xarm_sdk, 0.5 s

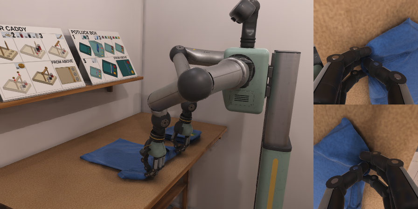R 327 63 835, 17 -3 -98, -98 -3 -17, 0, tips 0 -4 144, 23 -2 144, 0 11 150, -23 -5 143. L 366 355 834, 17 -2 -98, 94 -30 17, 0, tips 0 4 143, 23 0 144, 0 -12 148, -23 0 144. Base. Camera -13 1365 1363, 33 -92 -22, -94 -34 4
right.set_servo_cartesian([326.8, 62.7, 835.1, -170.2, -1.9, -88.3])
right.set_gripper_position(0)
right.move_thumb(0.0, -4.0, 144.1)
right.move_index(23.0, -1.5, 143.6)
right.move_middle(0.0, 11.3, 149.6)
right.move_ring(-23.0, -5.0, 143.4)
left.set_servo_cartesian([365.6, 355.0, 833.5, 170.0, -1.7, 72.5])
left.set_gripper_position(0)
left.move_thumb(0.0, 4.0, 143.2)
left.move_index(23.0, 0.2, 143.5)
left.move_middle(0.0, -12.3, 148.5)
left.move_ring(-23.0, 0.1, 144.3)
base.move(0.0, 0.0, 0.0)

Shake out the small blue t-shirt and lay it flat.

right.set_servo_cartesian([324.1, 63.2, 833.7, -167.4, -1.9, -89.6])
right.move_thumb(0.0, 7.2, 138.1)
right.move_index(23.0, -1.7, 143.5)
right.move_middle(0.0, -4.5, 143.2)
right.move_ring(-23.0, -5.0, 143.0)
left.set_servo_cartesian([363.9, 353.9, 831.8, 165.2, -1.7, 74.0])
left.move_thumb(0.0, -4.4, 139.1)
left.move_middle(0.0, 0.6, 143.7)
left.move_ring(-23.0, 0.3, 143.9)
base.move(-0.1, 0.1, 0.0)
